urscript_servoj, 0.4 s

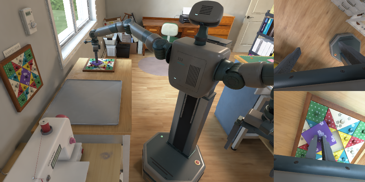R joints 61 109 -89 61 -68 72 -20, 154 -927 916, 0 0 -100, -51 -86 0, 14. L joints -14 119 20 120 117 -80 36, 440 433 1119, 0 0 -100, 0 -100 0, 128. Torso joints 701. Base. Camera 954 390 1594, -60 -57 -56, -71 70 5
servoj([1.0612, 1.9043, -1.5537, 1.0695, -1.1863, 1.2529, -0.3555]) # right
rq_move(226) # right
servoj([-0.2383, 2.0775, 0.3541, 2.0917, 2.0413, -1.3976, 0.6316]) # left
rq_move(0) # left
set_torso([0.701])
set_base([0.000, 0.000, 0.0000])

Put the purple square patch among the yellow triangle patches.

servoj([1.1225, 1.9085, -1.7000, 0.9311, -1.1063, 1.2296, -0.4425]) # right
rq_move(240) # right
servoj([-0.2398, 2.0785, 0.3544, 2.0907, 2.0412, -1.3975, 0.6311]) # left
set_base([0.000, 0.000, 0.0004])
